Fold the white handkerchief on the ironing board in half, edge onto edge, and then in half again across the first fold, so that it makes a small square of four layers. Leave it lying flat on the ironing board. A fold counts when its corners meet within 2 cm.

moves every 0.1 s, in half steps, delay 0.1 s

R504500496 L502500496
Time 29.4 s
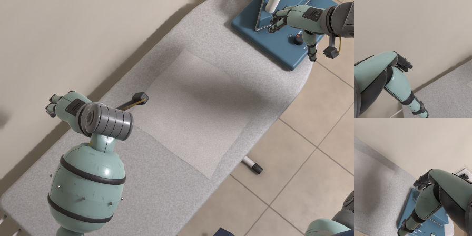C567 R580795427501600500425500566096t515488623i521606624m504606625r487607622e660799390 L463780367500600500576500435096t515512623i521394624m504394625r487393622e466769278

L503498497
Li501500500r500511501
Li502500500m501500500r500542494
Li502500500m502500500r502563467
Lr503549448
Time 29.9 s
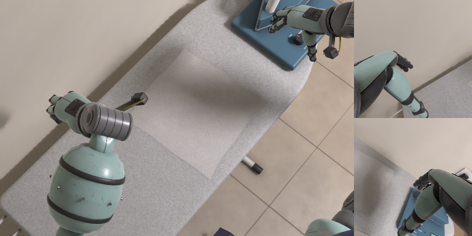C567 R580794427501600500425500566096t515488623i521606624m504606625r487607622e660798390 L463780367500600500576500435096t515512623i523395624m505394625r489451601e466769278

Lr502521457
Lr501502478
Lr500500492
hold
Lr500500499
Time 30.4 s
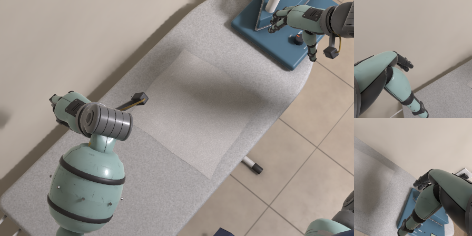C567 R580794427501600500425500566096t515488623i521606624m504606625r487607622e660798390 L463780367500600500576500435096t515512623i523394624m506394625r490460566e466769278

Ri501500500r500489501
Ri502500500m501500500r500458494
Ri502500500m502500500r502437467
Rm502500500r503451448
Rr502480459
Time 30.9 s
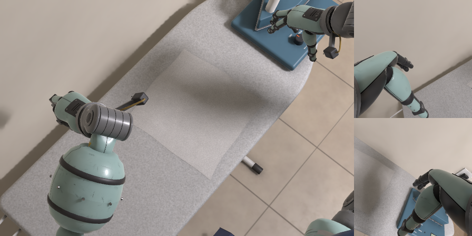C567 R580794427501600500425500566096t515488623i523605624m506606625r489542589e660798390 L463780367500600500576500435096t515512623i523394624m506394625r490460566e466769278

Rr501497481
Rr500499493
Ri500498501r500500495 Li500502501
R493500496t500504501i500493501m500496500 L517500503t500496501i500507501m500504500
R476502492500498500500t500507501i500490501m500493500 L538504511500498500500t500493501i500510501m500507500e514488517
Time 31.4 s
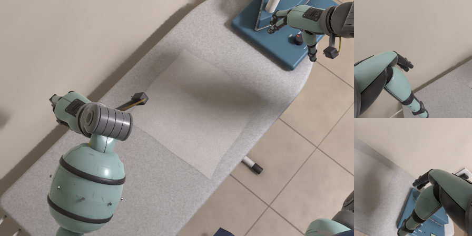C567 R578795427501600500425500566096t515490624i523600626m506604625r490540567e660797390 L465780368500600500576500435096t515510624i523400626m506396625r490460566e466769279

R461510490500496500500t500509501i501489500m500490500 L560516520t500491501i501511500m500510500e518474519
R451520489500496500500t500510500i501496500m500490500 L576526525501496501500t500490500i501504500m500510500e522468520
R447528490499496501500t500505500i500496500m500495500e510340488 L583540526501496501500t500495500i500504500m500505500e525484529
R445534491t500505500i500497500m500495500e489338488 L583550526500496500500t500495500i500503500m500505500e529510542
R441540490500496503500t500505501i500498500m500498500r500500499e462360498 L576560525500496500500t500494501i500502500m500503500e527530546
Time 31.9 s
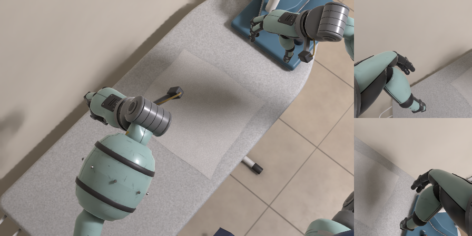C567 R564800426502600500423501564076t515501624i524591626m506593625r490540567e663770389 L483789374499600500578500437076t515499624i524409626m506407625r490460566e472764284

R441546493500494503500t500517500i500494500m500492499r500500497e443388507 L571566526500496500500t500483500i500507500m500508499r500500497e529538545
R444552493t500502500i500499500m500498500r500500499 L567570524500496500500t500499500i500501500m500502500r500500499e527540540
R451556492500496503500t500506500i500495500m500495500 L565574522500496500500t500494500i500504500m500505500
R455558490501494504500t500493500i500502500m500502501r500500502 L562576519500496500500t500507500i500498500m500498501r500500502e527540535
R459560492r500500501 L558578517500496500500i500498500r500500501e529520530
